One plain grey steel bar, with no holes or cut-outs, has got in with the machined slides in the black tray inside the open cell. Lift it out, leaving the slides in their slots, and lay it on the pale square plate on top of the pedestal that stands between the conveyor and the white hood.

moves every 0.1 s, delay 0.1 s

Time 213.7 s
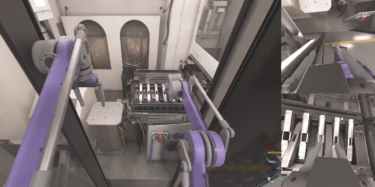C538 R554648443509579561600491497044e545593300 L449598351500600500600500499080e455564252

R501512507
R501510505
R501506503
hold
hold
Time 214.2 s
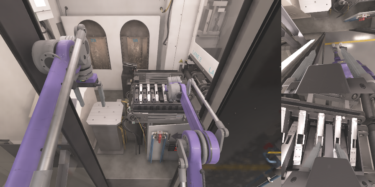C538 R555654446509579561600491496044e546598304 L449598351500600500600500499080e455564252

R500500500500501500460
R500500500500501500460
R500500501500500500460
R500500500500499500465
hold
hold
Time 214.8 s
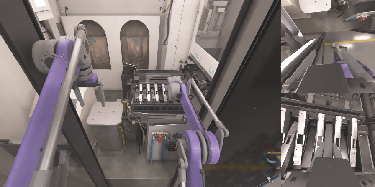C538 R555654446509579561600491497026e546599304 L449598351500600500600500499080e455564252

hold
hold
R500501500500501499500
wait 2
R500495499
R499489499
R499482499502501500500
R498477497504502500500
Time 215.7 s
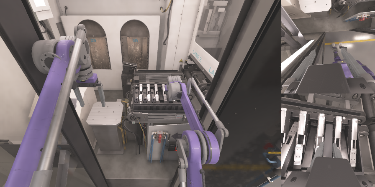C538 R554653446509579560600491497025e546599303 L449598350500600500600500499080e455564252

R496474493505502500500
R495470491507501500500
R495471491508501501500
R494474491508501501500
R495479493507501501500
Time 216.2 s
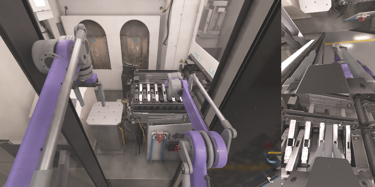C538 R552640443510573568600493493025e545590297 L449598351500600500600500499080e455564252

R497485495505500500500
R499492497
R499495498501500500500
hold
hold
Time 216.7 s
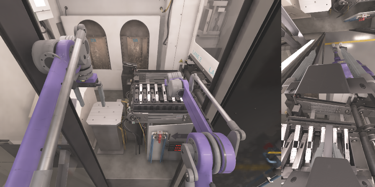C538 R551634442510569572600494492025e544586292 L449598350500600500600500499080e455564252

R500497498
hold
hold
R500496498
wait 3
R492497497502499500500
R483497496502498500500
R472496494501496500500
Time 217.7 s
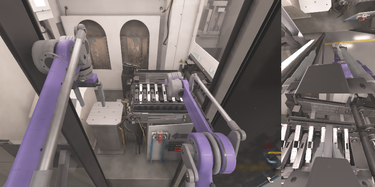C538 R550634441509568573600494493025e544585292 L449598350500600500600500499080e455564252

R465496494501495501500
R456497493502493501500
R450497492502492501500
R445496491502492501500
R444496491502492501500
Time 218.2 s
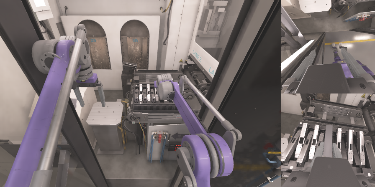C538 R529634439500567574600496504025e539583289 L449598350500600500600500499080e455564252

R444497491502491502500
R444497491502491502500
R445496491502492501500
R444496491502492501500
R444498491503491501500
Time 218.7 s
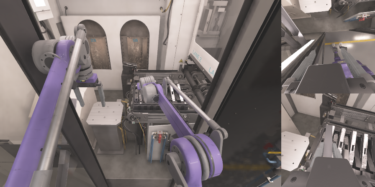C538 R495634434485565574598498521025e530583287 L449598350500600500600500499080e455564252

R445500492503491502500
R446505492502492502500
R448511492501492501500
R450519494501493501500
R454526495502494501500
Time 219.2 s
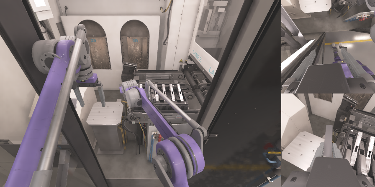C538 R467638431473563573594500535025e523586289 L449598350500600500600500499080e455564252

R459532496502494501500
R465536498501495501500
R470541499501496500500
R473543499501497500500
R476542499501497500500
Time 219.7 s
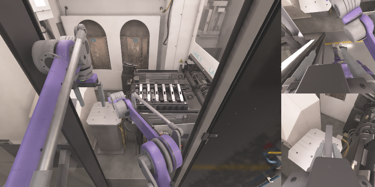C538 R445659430465562570589500545025e514598296 L449598350500600500600500499080e455564252

R478538499
R481532499500498501500
R485525499500498501500
R490517499
R494509498501499500500
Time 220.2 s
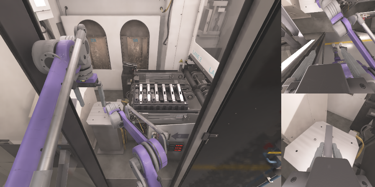C538 R433680431462562568587500549025e507612302 L449598350500600500600500499080e455564252

R498502498
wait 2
R500496499501500501500
hold
R501499499
R501503499
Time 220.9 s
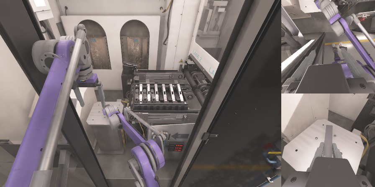C538 R431684431461562568587500549025e506615303 L449598350500600500600500499080e455564252

R501506499
R500506499
R500505499500500500519
R500502499
hold
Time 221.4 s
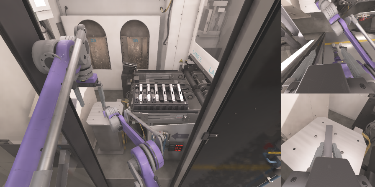C538 R431688431461562568587500549026e505617304 L449598351500600500600500499080e455564252

hold
hold
hold
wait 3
R500500501
hold
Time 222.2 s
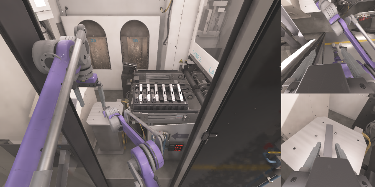C538 R431688431461562568587500549044e505617304 L449598351500600500600500499080e455564252

R500499501
hold
hold
R501493498500500500506
R502485496500500500516
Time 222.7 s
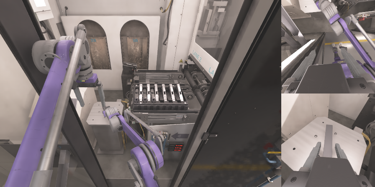C538 R431688431461562568587500549044e505618304 L449598351500600500600500499080e455564252

R504476493
R506469490500500500518
R508463486
R509461483500500500507
R509465483
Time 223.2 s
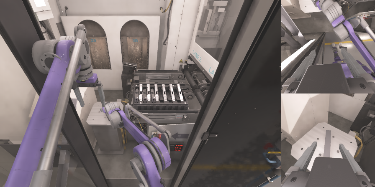C538 R434671425461562568587500549076e508605299 L449598351500600500600500499080e455564252

R508472486
R506480490
R504487494
R502493497
hold
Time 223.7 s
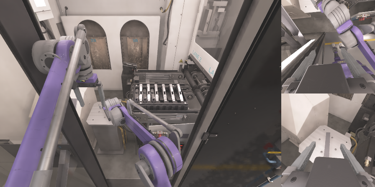C538 R438659419461562568587500549077e513593291 L449598351500600500600500499080e455564253

hold
hold
hold
hold
hold
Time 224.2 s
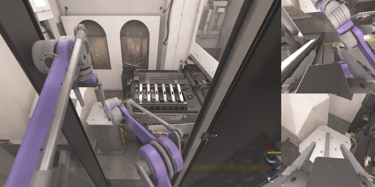C538 R438659419461562568587500549077e513592291 L449598351500600500600500499080e455564252

hold
hold
hold
hold
hold
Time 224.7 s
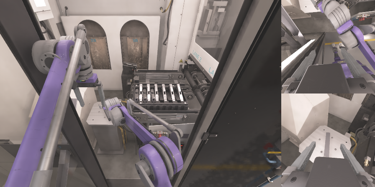C538 R438659419461562568587500549077e513592291 L449598351500600500600500499080e455564252

done
